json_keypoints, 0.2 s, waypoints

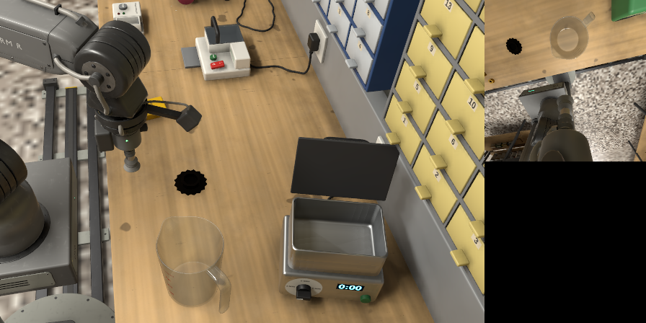R 334 -150 333, 0 0 -100, 0 -100 0, 40. Camera 365 -682 929, 17 64 -75, 98 -21 4
{"arm": {"points": [334.2, -149.2, 452.6, 333.8, -119.5, 332.5, 333.8, -179.5, 332.7]}}

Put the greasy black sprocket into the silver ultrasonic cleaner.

{"arm": {"points": [349.6, -116.1, 416.6, 349.6, -86.1, 296.6, 349.6, -146.1, 296.6]}}
